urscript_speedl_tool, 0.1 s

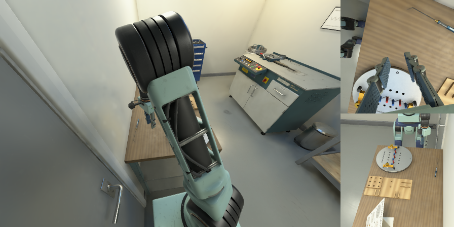R -118 528 471, -1 100 0, -67 -1 75, 36. Base. Camera 694, 0 69 72, 100 0 0

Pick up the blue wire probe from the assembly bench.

speedl(in_tool([0.008, 0.149, 0.056, -0.04, 0.17, -0.68]), a=5)
rq_move(219)
set_base([0.000, 0.000, 0.00])
